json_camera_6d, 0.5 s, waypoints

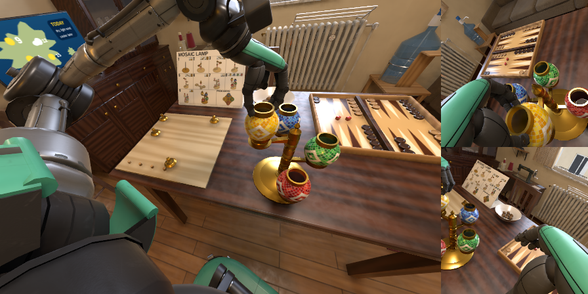R 445 -42 149, -25 57 78, -14 -82 55, 96, tips 15 -12 123, 21 106 124, 4 106 125, -13 107 122, -28 104 102. L 95 -90 328, 12 71 70, -90 37 -22, 41, tips 15 -17 124, 23 -74 125, 6 -73 125, -10 -42 56, -22 -42 51. Base. Head 35 37. Camera 475, -11 -69 -72
{"right": {"position": [0.445, -0.042, 0.149], "rotation": [-0.957, -0.032, -0.287, -0.138, -0.823, 0.551], "gripper": 0.096, "thumb": [0.015, -0.012, 0.123], "index": [0.021, 0.106, 0.124], "middle": [0.004, 0.106, 0.125], "ring": [-0.013, 0.107, 0.122], "little": [-0.028, 0.104, 0.102]}, "left": {"position": [0.095, -0.090, 0.328], "rotation": [0.413, 0.606, -0.680, -0.903, 0.368, -0.221], "gripper": 0.041, "thumb": [0.015, -0.017, 0.124], "index": [0.023, -0.074, 0.125], "middle": [0.006, -0.073, 0.125], "ring": [-0.010, -0.042, 0.056], "little": [-0.022, -0.042, 0.051]}, "base": [0.000, 0.000, 0.000], "head": [0.619, 0.647]}

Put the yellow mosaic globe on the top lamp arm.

{"right": {"position": [0.445, -0.042, 0.149], "rotation": [-0.957, -0.032, -0.287, -0.138, -0.823, 0.551], "gripper": 0.096, "thumb": [0.015, -0.012, 0.123], "index": [0.021, 0.106, 0.124], "middle": [0.004, 0.106, 0.125], "ring": [-0.013, 0.107, 0.122], "little": [-0.028, 0.104, 0.102]}, "left": {"position": [0.096, -0.078, 0.340], "rotation": [0.413, 0.606, -0.680, -0.903, 0.368, -0.220], "gripper": 0.026, "thumb": [0.017, -0.041, 0.118], "index": [0.022, -0.060, 0.122], "middle": [0.006, -0.061, 0.121], "ring": [-0.011, -0.042, 0.056], "little": [-0.022, -0.042, 0.051]}, "base": [0.000, 0.000, 0.000], "head": [0.619, 0.647]}
